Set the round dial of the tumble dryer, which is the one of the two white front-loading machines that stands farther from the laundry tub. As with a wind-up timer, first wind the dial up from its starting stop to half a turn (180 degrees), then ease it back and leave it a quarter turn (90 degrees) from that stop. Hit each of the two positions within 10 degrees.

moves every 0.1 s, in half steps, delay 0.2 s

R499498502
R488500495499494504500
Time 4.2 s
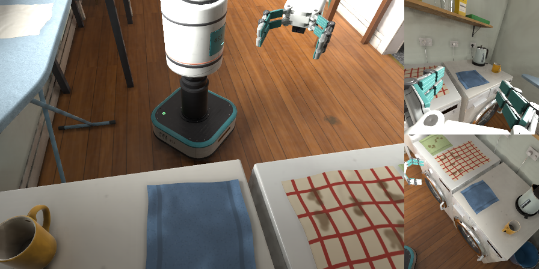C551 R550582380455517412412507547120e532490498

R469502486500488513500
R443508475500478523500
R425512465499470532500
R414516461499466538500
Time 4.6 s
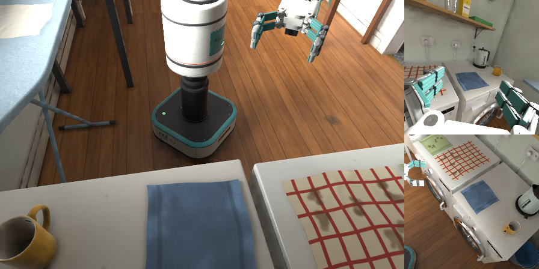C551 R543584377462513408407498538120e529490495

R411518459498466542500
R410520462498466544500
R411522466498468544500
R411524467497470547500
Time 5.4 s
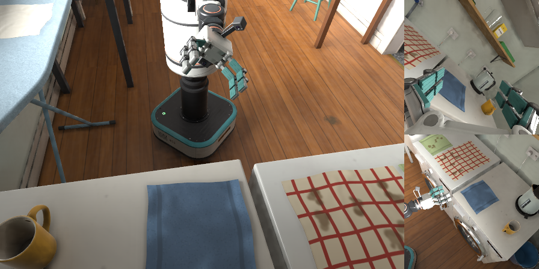C551 R505595360507500400423436495120e500502472

R419552486500478542500
R421556487499480538500
R424560491497480534500
R427564494496480530500
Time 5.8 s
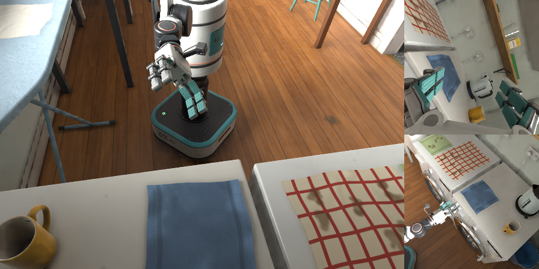C551 R487607356524504403450415484120e483511464

R432568495496484528500
R436572496495486524500
R440574495494488521490
R441576492496492516500
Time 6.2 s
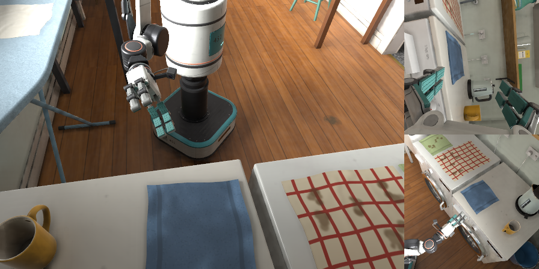C551 R472623355535507407472406482120e467525458

R445580491498494513480
R451582489
R455584488501502502489
R463576488501504498500
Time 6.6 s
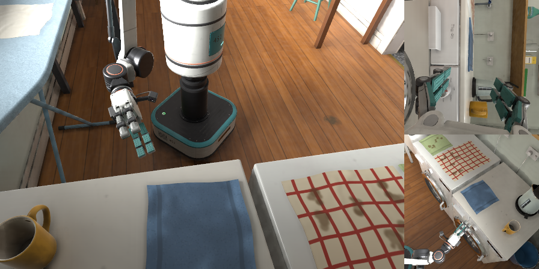C551 R459642352539508408482403484100e456544453

R469566488503504495500
R477550492503504495500
R484536494501504496500
R493520498501504498500
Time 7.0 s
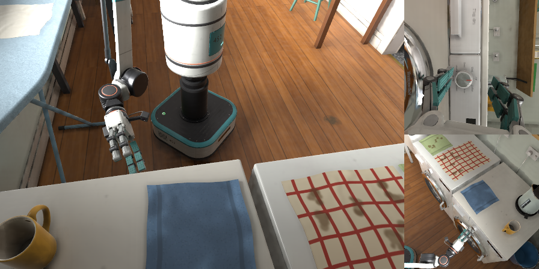C551 R452658349537507407479404484090e452559451

R498506501
R501498502
hold
hold
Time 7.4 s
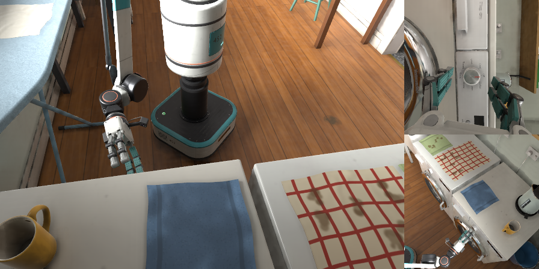C551 R451661349536507407478404484090e452562450

hold
hold
R499492504
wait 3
R502498493500502500494
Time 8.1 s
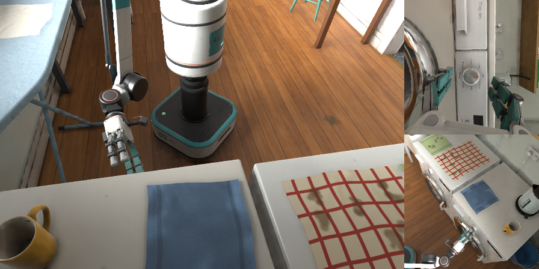C551 R451660349536507407478404484090e452562450

R504500486498506499487
R506500479496510499500
R509502472496514499481
R509502474498514499500
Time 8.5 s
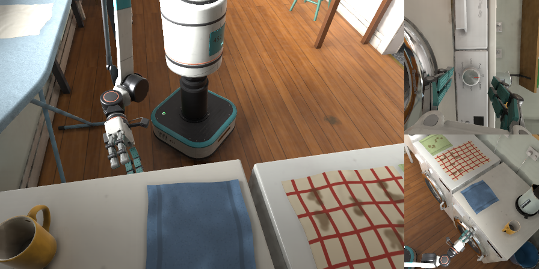C551 R452661347534507406477404485090e453562449

R506500479498510501494
R504498486498508501500
R504498491498506499500
R501498496
